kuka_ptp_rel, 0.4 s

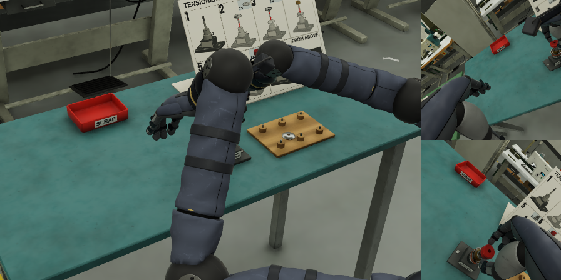R joints 89 4 -68 59 46 -88 55, 700 1 113, 1 1 -100, 99 -11 1, 17, tips 15 24 125, 15 69 126, 6 43 74, -10 40 66, -22 39 59. L joints 81 37 -34 100 55 -115 37, 562 241 228, 0 0 -100, -100 0 0, 96, tips 15 12 123, 21 -106 124, 4 -106 125, -13 -107 122, -28 -104 102. Torso joints 549. Base. Camera -95 804 852, 60 -56 -58, -67 -74 3

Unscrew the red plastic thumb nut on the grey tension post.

R: GRIP(0.0)
R: SET_thumb({thumb_x 0.1, thumb_y 7.3, thumb_z -1.3})
R: SET_index({index_x 0.6, index_y -8.8, index_z -0.3})
